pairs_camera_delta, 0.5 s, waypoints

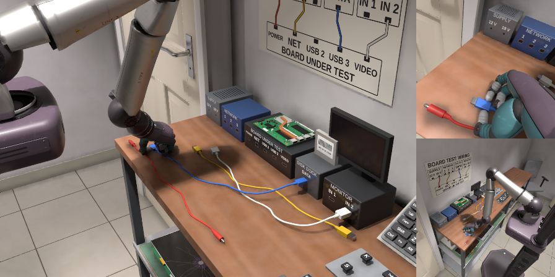R -149 35 1313, -17 69 71, 82 -30 49, 8, tips 18 30 106, 18 62 107, 6 43 74, -10 40 66, -21 39 60. Base. Camera 637, -5 -88 -47

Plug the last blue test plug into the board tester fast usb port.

position x=+0 y=+0 z=+1 rotation rx=+0.1 ry=+0.1 rz=-0.1 grip=-8 thumb thumb_x=+0 thumb_y=+13 thumb_z=-6 index index_x=+2 index_y=-14 index_z=-6 middle middle_x=+0 middle_y=+0 middle_z=-2 ring ring_x=+0 ring_y=+0 ring_z=-2 little little_x=+0 little_y=+1 little_z=-1 | base forward=+0 left=+0 turn_left=+0.0
